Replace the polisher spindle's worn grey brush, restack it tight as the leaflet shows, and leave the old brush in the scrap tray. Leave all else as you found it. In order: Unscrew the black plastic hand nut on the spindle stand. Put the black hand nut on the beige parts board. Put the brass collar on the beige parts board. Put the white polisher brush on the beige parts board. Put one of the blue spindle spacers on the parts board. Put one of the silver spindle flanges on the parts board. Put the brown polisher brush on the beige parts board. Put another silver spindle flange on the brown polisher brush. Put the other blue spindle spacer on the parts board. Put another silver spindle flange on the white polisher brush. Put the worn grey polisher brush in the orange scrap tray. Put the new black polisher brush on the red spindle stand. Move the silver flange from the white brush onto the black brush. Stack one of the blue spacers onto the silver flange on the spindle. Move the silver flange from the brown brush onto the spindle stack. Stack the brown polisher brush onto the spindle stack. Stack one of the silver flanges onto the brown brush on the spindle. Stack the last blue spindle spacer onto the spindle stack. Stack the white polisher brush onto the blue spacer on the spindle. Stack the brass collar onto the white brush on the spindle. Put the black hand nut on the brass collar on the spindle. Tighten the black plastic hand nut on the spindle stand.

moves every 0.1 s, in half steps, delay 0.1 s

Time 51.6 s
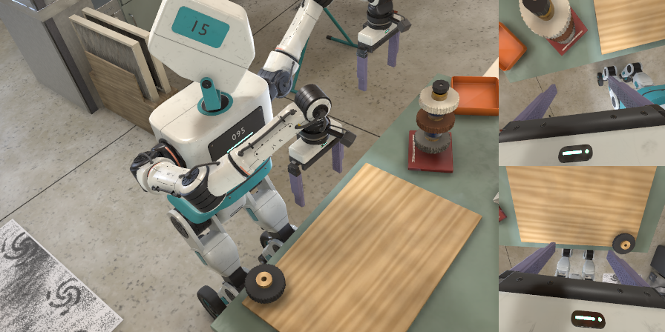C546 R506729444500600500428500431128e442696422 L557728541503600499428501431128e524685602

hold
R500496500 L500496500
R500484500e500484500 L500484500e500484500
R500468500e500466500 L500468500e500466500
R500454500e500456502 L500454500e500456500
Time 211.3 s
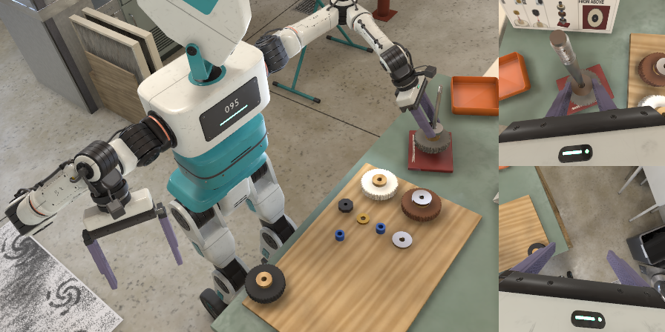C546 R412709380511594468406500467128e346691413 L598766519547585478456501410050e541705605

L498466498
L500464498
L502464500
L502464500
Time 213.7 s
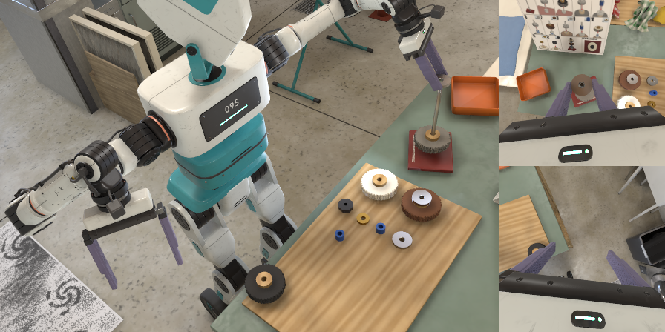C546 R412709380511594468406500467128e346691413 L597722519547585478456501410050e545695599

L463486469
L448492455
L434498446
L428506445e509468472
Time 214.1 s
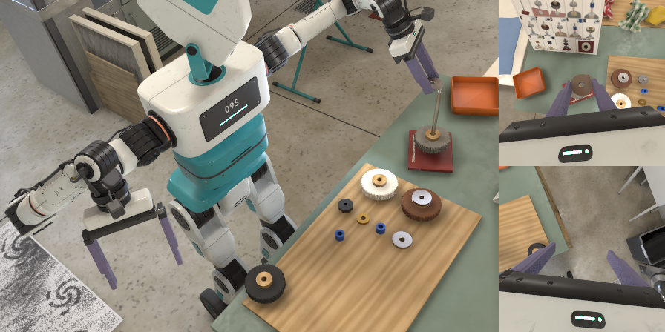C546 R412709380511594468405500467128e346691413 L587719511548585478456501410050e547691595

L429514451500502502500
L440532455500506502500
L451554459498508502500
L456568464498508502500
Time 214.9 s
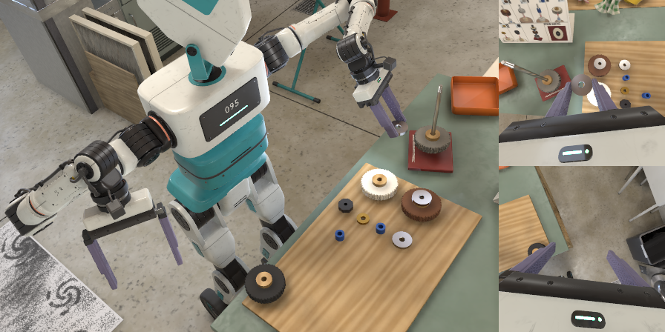C546 R412708380511594468406500467128e346691413 L563740493545585474448501415050e551687584

L455574470500510502500
L460572471500508502500
L466570472500508500500
L476568482
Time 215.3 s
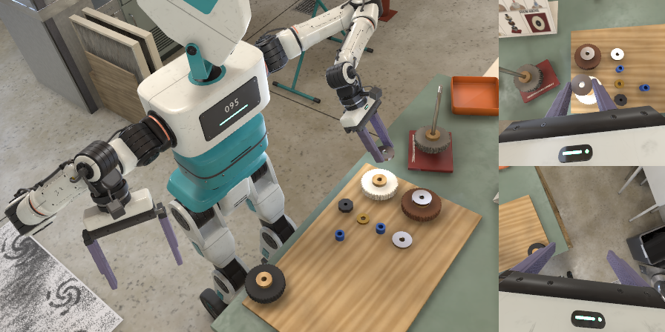C546 R412709380511594468406500467128e346691413 L554756486543585471443501418050e554688576

L486566491e510516478
L493564497498502500500e505518487
L498558500
L500542500
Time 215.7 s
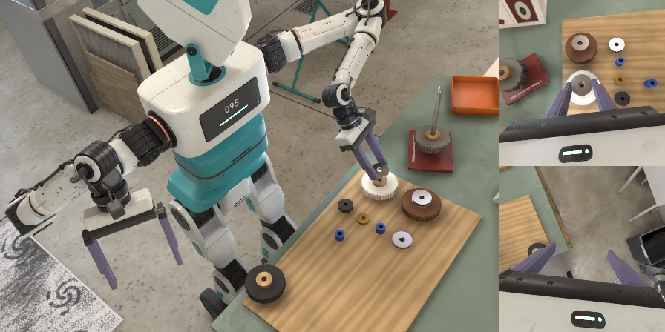C546 R412709380511594468406500467128e346691413 L551771484543585470441501419050e557692570

L502528500
L500518500
L500512500
L502506500
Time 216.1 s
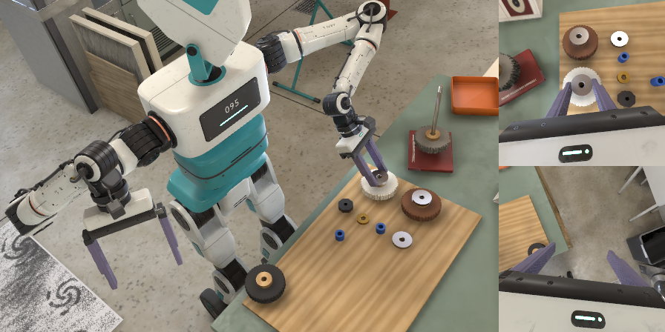C546 R412708380511594468406500467128e346691413 L551777484543585470441501419050e557695568

hold
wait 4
L500500502500500500507
hold
L498500500500500500520
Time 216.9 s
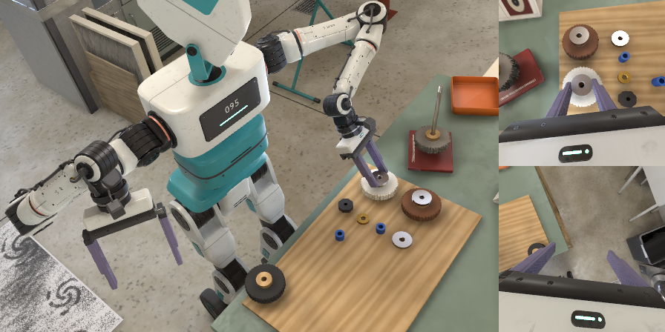C546 R412709380511594468406500467128e346691413 L552778484543585470441501419050e557695568

hold
hold
hold
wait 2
L502490500
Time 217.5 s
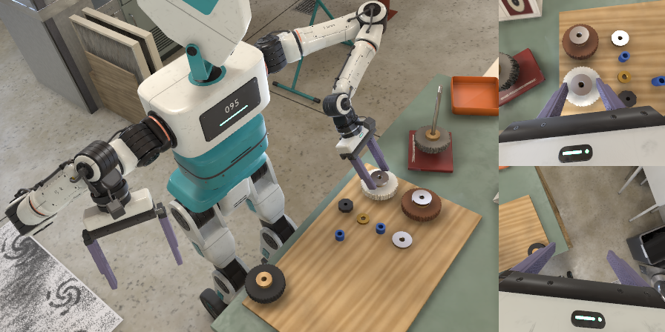C546 R412709380511594468406500467128e346691413 L551778484543585470441501419070e557695568

L502478500500500500504
L507466505500498500500
L513460516500496500519
L530466537500494500500
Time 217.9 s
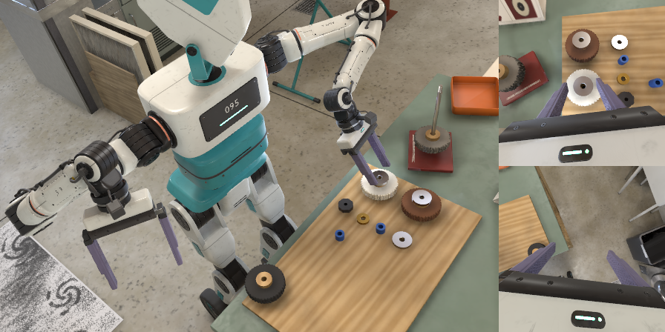C546 R412709380511594468406500467128e346691413 L553772485543585470442501419070e557694570

L546478556500490500537e478504574
L560486563500488500500
L566488564502486500515
L565490569502486500500
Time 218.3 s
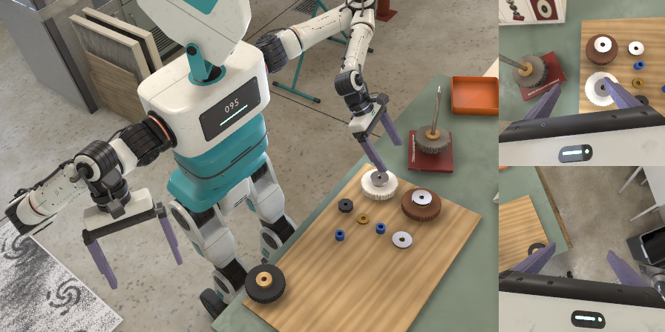C546 R412708380511594468406500467128e346691413 L563767497545585473448500415117e552695585

L563490569500488500506
L554496567500490500500
L547500562
L542502559502496498500
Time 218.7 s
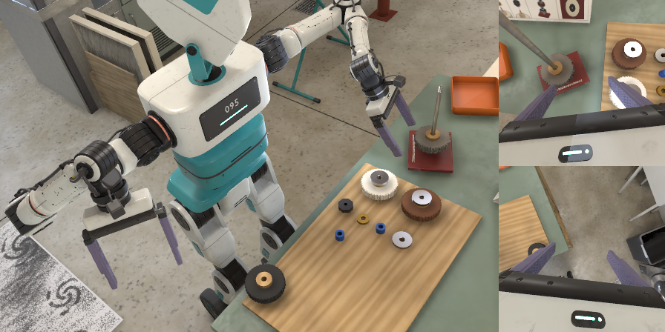C546 R412709380511594468406500467128e346691413 L576766512546585477455500411128e544702601

L542504555
L541508543
L538514527
L536518507
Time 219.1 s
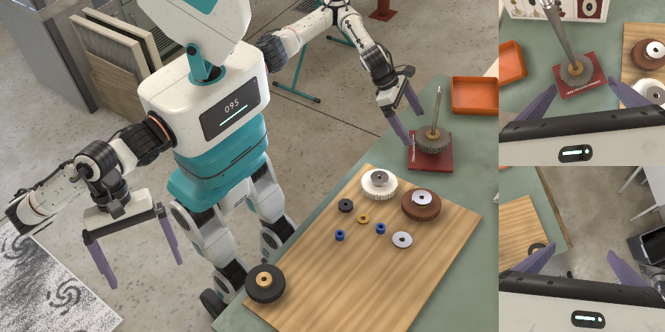C546 R412708380511594468406500467128e346691413 L585767522547585477456501410128e536708610

L533520493
L534520485500500500500
L535518481
L531520483
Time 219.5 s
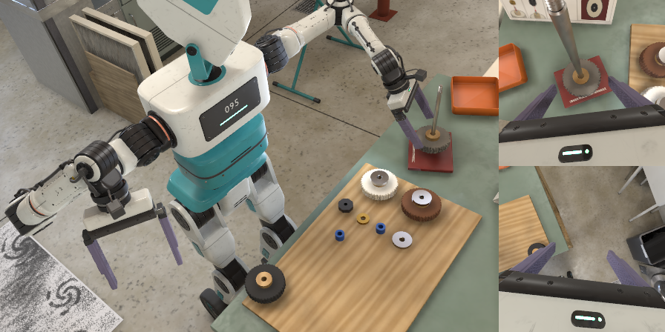C546 R412709380511594468406500467128e346691413 L593772521547585478456501410128e539706608

L526520487
L517520493
L510520498
L506518499
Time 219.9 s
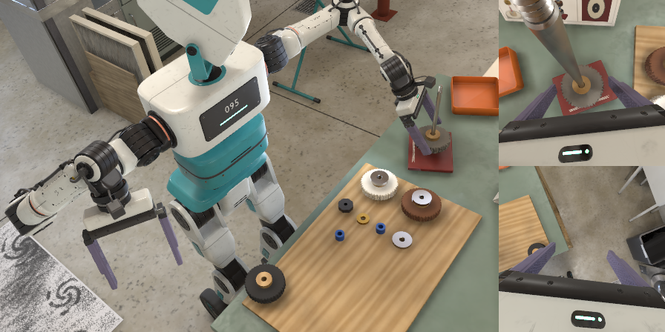C546 R412709380511594468406500467128e346691413 L598776518547585478456501410128e542705604

L502516500
L500512500
L498508500
hold
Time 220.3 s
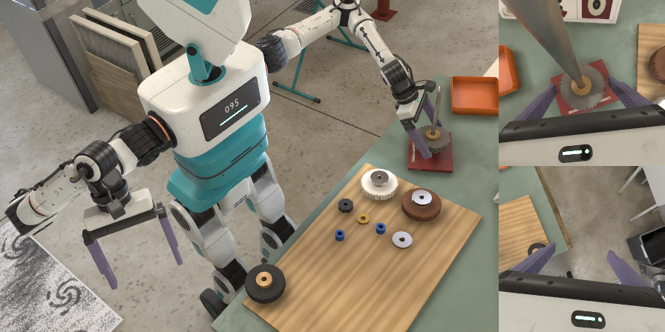C546 R412709380511594468406500467128e346691413 L599779518547585478456501410128e543705603

hold
hold
L500500500500500500492
hold
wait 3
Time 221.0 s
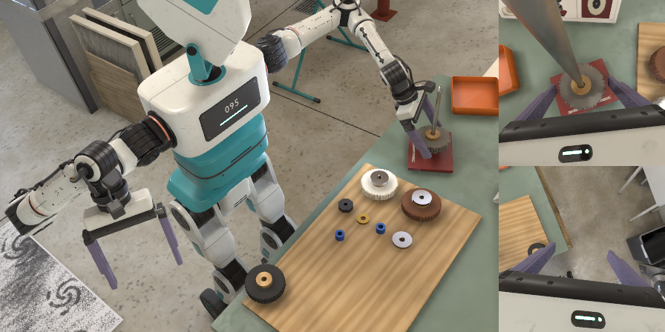C546 R412709380511594468406500467128e346691413 L598780518547585478456501410120e543705603

L500500500500500500492
hold
L500500500500500500492
hold
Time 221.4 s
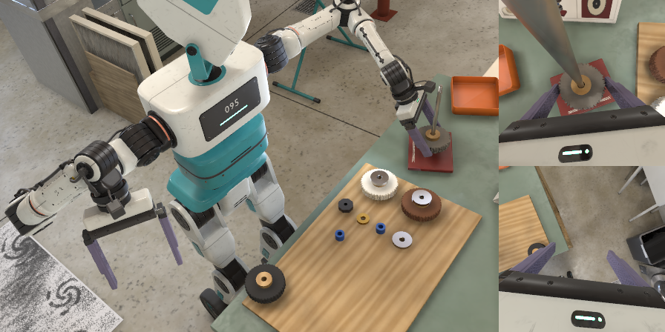C546 R412709380511594468406500467128e346691413 L598780518547585478456501410112e543705603

L500500500500500500492
hold
L500500500500500500492
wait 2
L500498500
L500494500
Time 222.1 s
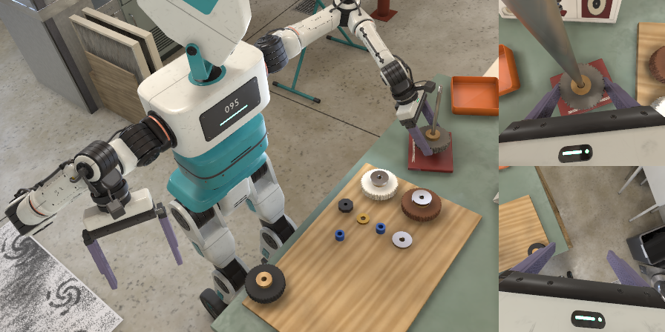C546 R412709380511594468406500467128e346691413 L598780518547585478456501410101e543705603

L500486500
L500480500
L500472500
L500466498
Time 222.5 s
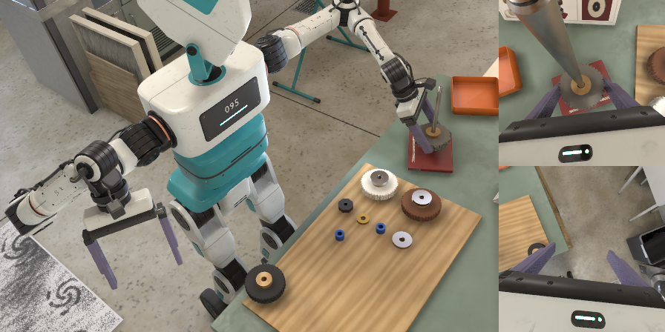C546 R412709380511594468406500467128e346691413 L598776518547585478456501410101e543705603

L500464498
L500466500
L500464502
L500462502
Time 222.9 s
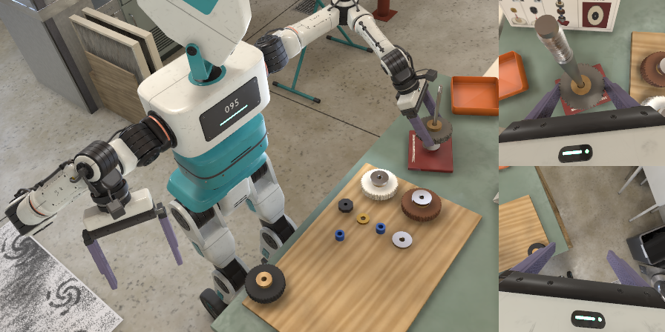C546 R412709380511594468406500467128e346691413 L598769518547585478456501410101e542704604

L500464500
L500466500
L500464500
L500462500
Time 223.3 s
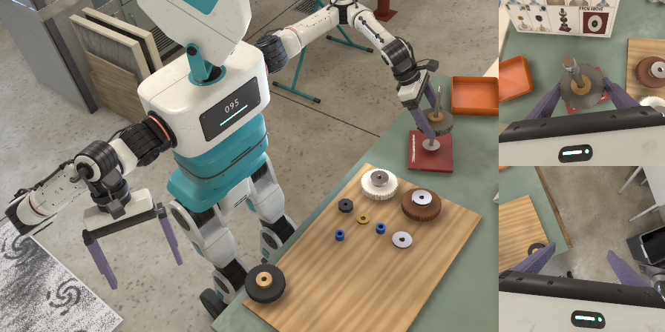C546 R412709380511594468406500467128e346691413 L598761518547585478456501410101e542704604

L498462500
L496462501
L496464501
L498464502
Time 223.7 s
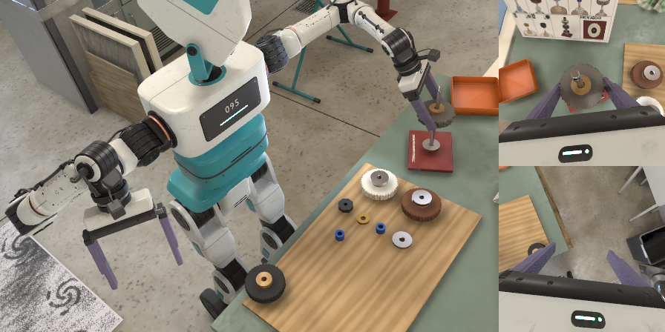C546 R412709380511594468406500467128e346691413 L598753518547585478456501410101e542703604

L500464500
L500464500
L500464500
L498466500
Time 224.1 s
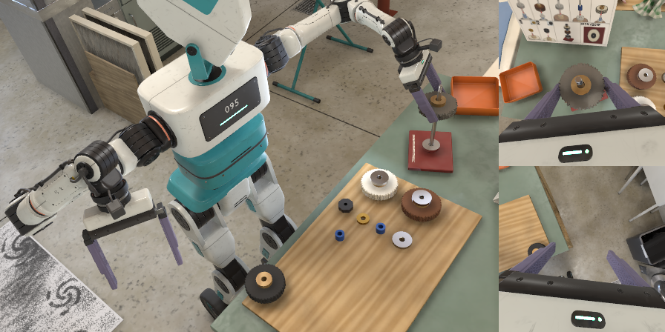C546 R412709380511594468406500467128e346691413 L598745518547585478456501410101e543702603

L500466500
L500464500
L500462498
L500462498
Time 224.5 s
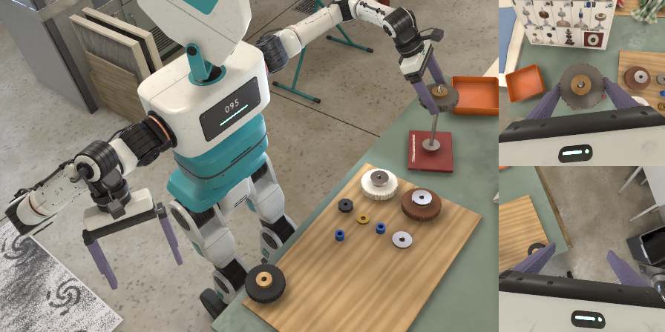C546 R412709380511594468406500467128e346691413 L598737518547585478456501410101e544700601

L502464500
L502464500
L500464500e502482491
L498464500
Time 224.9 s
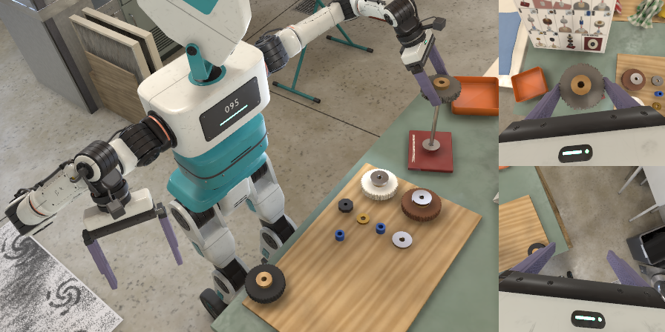C546 R412709380511594468406500467128e346691413 L598729518547585478456501410101e545698599

L498464502
L498468502
L502470500
L504474501
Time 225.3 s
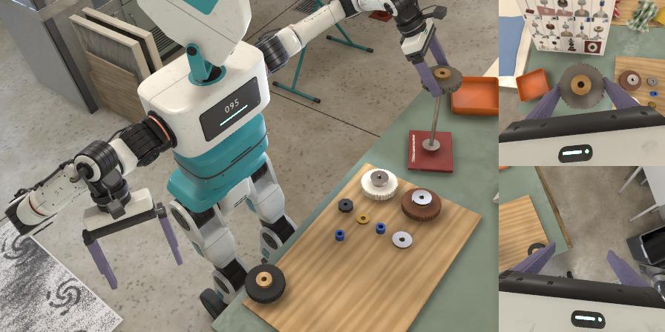C546 R412709380511594468406500467128e346691413 L598723518547585478456501410101e546695598

L510476510
L519480523
L535488540
L550494555
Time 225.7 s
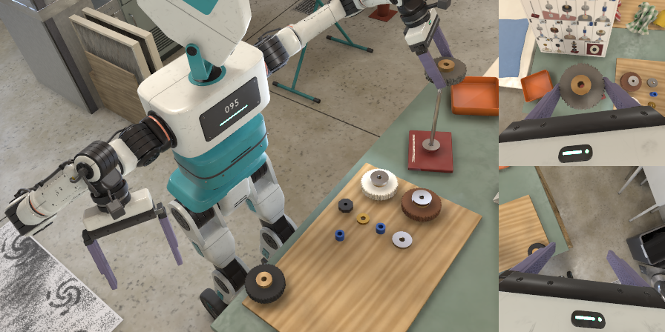C546 R412709380511594468406500467128e346691413 L601717522547585478455501410101e546694597

L560496565
L565496570
L565502569
L562508565
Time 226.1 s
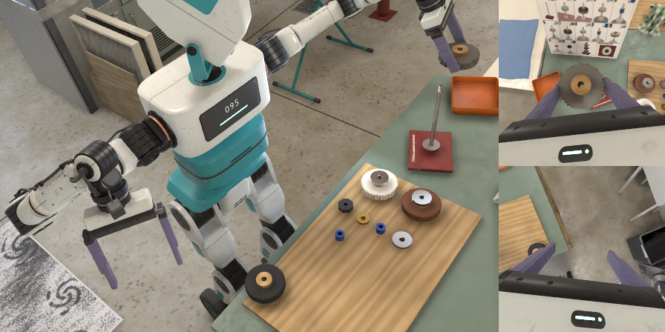C546 R412709380511594468406500467128e346691413 L615716536547586477455500411101e544697600

L555526558502494498500
L547544552502492498500
L543558551500490498500
L537566550500490500500
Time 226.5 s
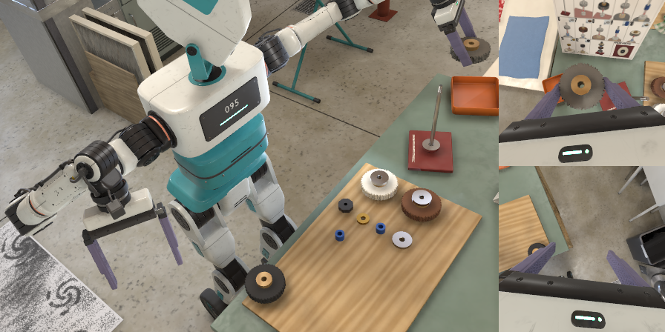C546 R412709380511594468406500467128e346691413 L627724549548585480459501409101e543699602

L535572550500490500500
L536572548500490498500
L536572548500490500500
L538570547500490500500
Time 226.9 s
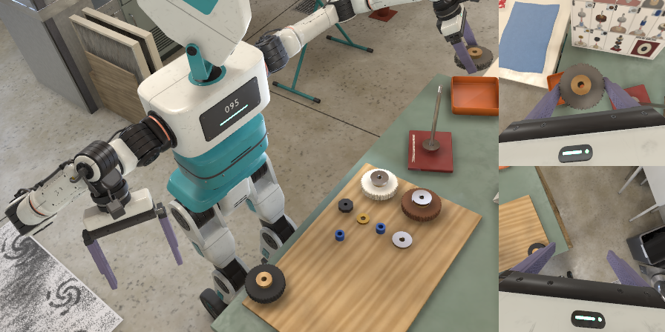C546 R412709380511594468406500467128e346691413 L635740560549585483466501406101e540703606

L538572545500488500500
L535572544500488498500
L533568542500490498500
L530566539500492500500
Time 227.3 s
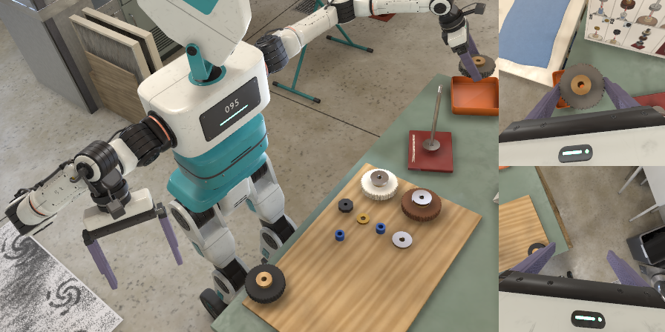C546 R412709380511594468406500467128e346691413 L643756570550585487474501403101e540704606

L524562528500494500500
L518558517502496498500
L510554508
L506548501
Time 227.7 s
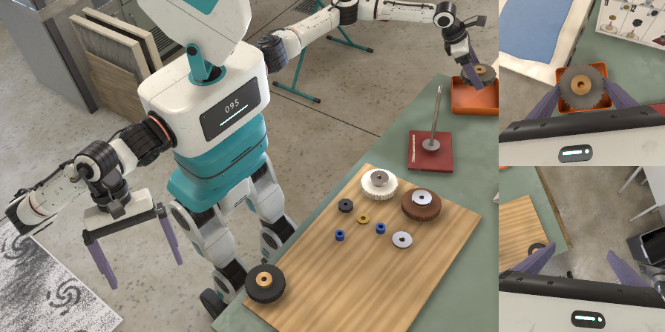C546 R412709380511594468406500467128e346691413 L648770576551585489478501402101e542705604

L502536500
L500522500
L498510500
L500502500
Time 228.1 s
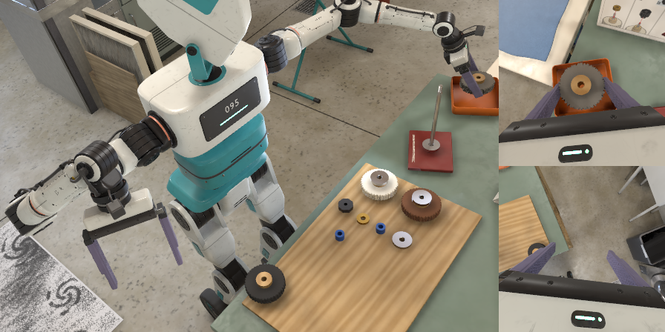C546 R412709380511594468406500467128e346691413 L649777576552585489478501403101e543705602

hold
hold
L500504500
L502510502
L504522501
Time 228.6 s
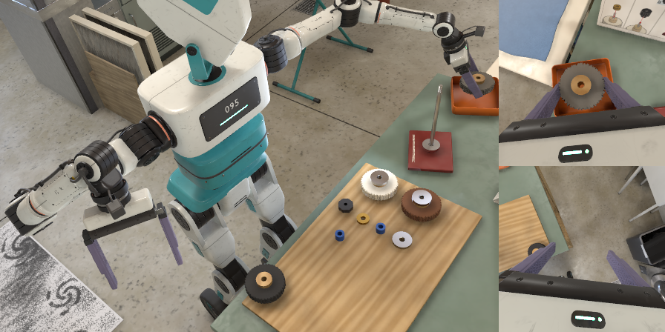C546 R412709380511594468406500467128e346691413 L649777576552585489478501403101e543705602

L502530500
L502532502
L503532504
L502524502
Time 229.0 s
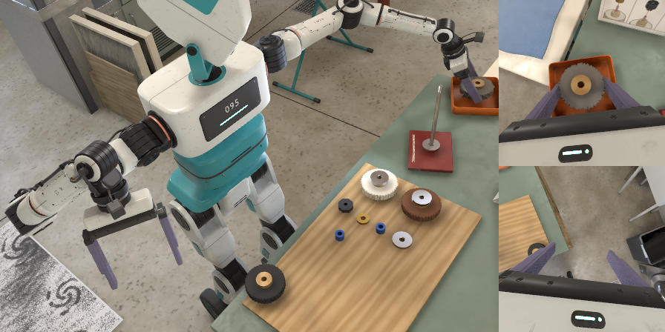C546 R412709380511594468406500467128e346691413 L649784576551585489478501403101e545706600

L502518498
L502512500
L502506500
L500504498
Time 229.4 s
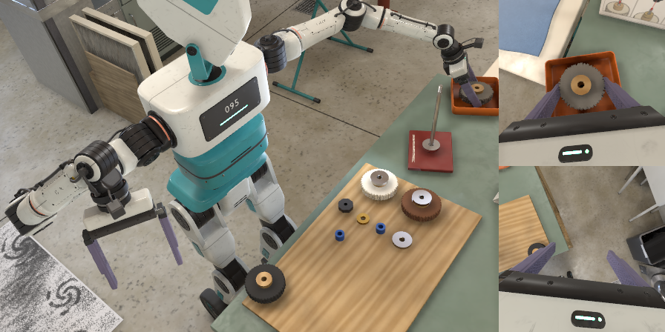C546 R412709380511594468406500467128e346691413 L650788576552585489478501403101e546706598

L498504498
hold
L500504500500500502500
hold
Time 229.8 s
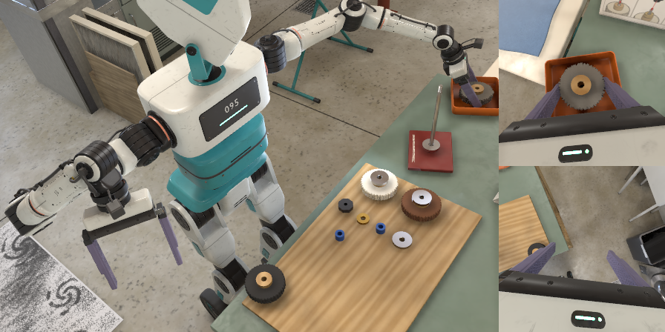C546 R412709380511594468406500467128e346691413 L650788576552585489478501403101e546706598

hold
hold
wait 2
L498502498
L498502498500500500517
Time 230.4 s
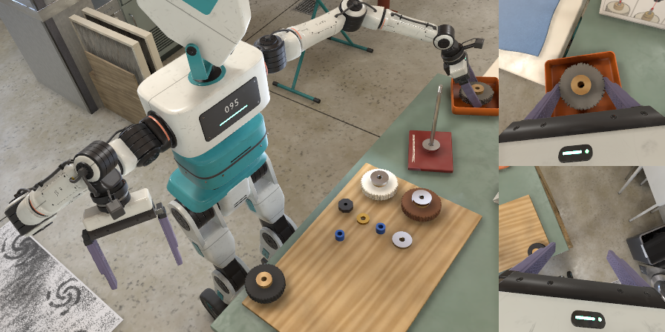C546 R412709380511594468406500467128e346691413 L650788576551585489478501402101e546707598

hold
hold
hold
L500500500
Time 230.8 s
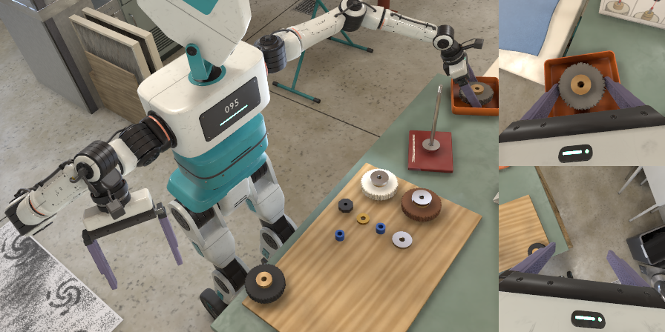C546 R412709380511594468406500467128e346691413 L650789575551585489478501402118e546707598

hold
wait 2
L500492500
L500482502
L500468502
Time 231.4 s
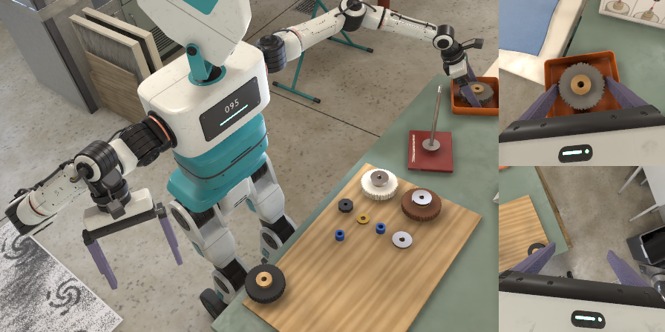C546 R412709380511594468406500467128e346691413 L650788575551585489478501403118e546706598

L498456500
L496450499
L495446497
L491448494500502500500
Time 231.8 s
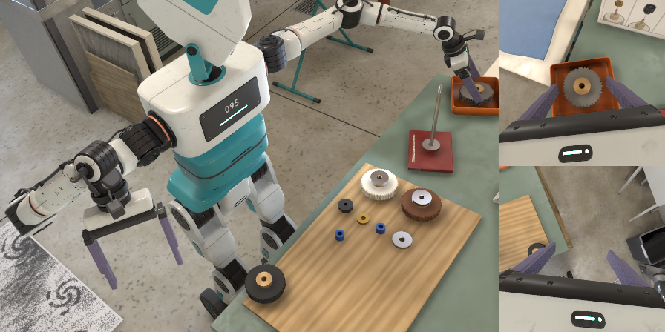C546 R412709380511594468406500467128e346691413 L649779576551585489478501402118e544705601

L481450487500504500505
L461456477500510502500
L440460467500514502500
L429464461500516500500
